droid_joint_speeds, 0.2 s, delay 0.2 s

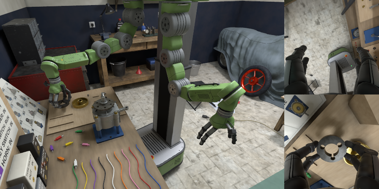R joints -5 34 33 25 144 112 -71, 650 -145 72, 0 0 -100, -77 -64 0, 65, tips 19 -40 145, 18 40 143, -18 40 143, -18 -40 142. L joints 85 0 19 99 76 -165 139, 115 572 70, 0 0 -100, 85 -53 0, 126, tips 18 74 147, 18 -74 147, -18 -74 147, -18 74 147. Torso joints 717. Base. Camera 693 832 645, -47 -71 -52, -83 55 -1

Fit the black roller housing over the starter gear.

[-0.33, -0.34, 0.61, 0.10, -0.34, 0.58, -0.01, 0.60, 0.000, 0.000, 0.000, 0.000, 0.000, 0.000, 0.000, 0.000, 0.000, 0.000, 0.000, 0.000, 0.00, -0.02, 0.03, -0.01, 0.00, -0.01, 0.01, 0.00, 0.000, 0.000, 0.000, 0.000, 0.000, 0.000, 0.000, 0.000, 0.000, 0.000, 0.000, 0.000, -0.001, 0.000, 0.000, 0.00]
